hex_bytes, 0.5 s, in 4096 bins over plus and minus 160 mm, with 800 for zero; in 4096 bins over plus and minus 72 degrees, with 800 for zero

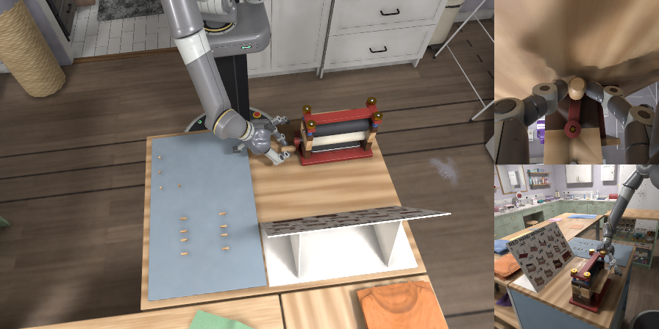R 82 1029 728, 67 73 15, -13 -9 99, 20, tips 0 -22 175, 30 107 171, 0 21 177, -30 95 175. Base. Camera 1055, -3 84 54, 100 4 0

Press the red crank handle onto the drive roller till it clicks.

7F87947F8800800800E078007F07FF80087379C8008008008008B778E800800800
